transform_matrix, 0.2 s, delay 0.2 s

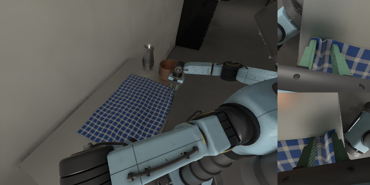R 539 -4 14, 0 0 -100, -71 -71 0, 30. L 99 450 14, 0 0 -100, 71 71 0, 29. Camera -74 482 743, 65 -20 -73, -30 -96 -1
right matrix: 0.706 -0.708 0.004 0.539 -0.708 -0.706 0.000 -0.004 0.003 -0.002 -1.000 0.014; gripper: 0.030
left matrix: -0.708 0.706 -0.001 0.099 0.706 0.708 0.002 0.450 0.002 0.001 -1.000 0.014; gripper: 0.029

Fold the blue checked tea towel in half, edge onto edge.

right matrix: 0.706 -0.708 0.003 0.539 -0.708 -0.706 -0.001 -0.004 0.003 -0.002 -1.000 0.010; gripper: 0.024
left matrix: -0.708 0.706 -0.001 0.099 0.706 0.708 0.002 0.450 0.002 0.001 -1.000 0.011; gripper: 0.024
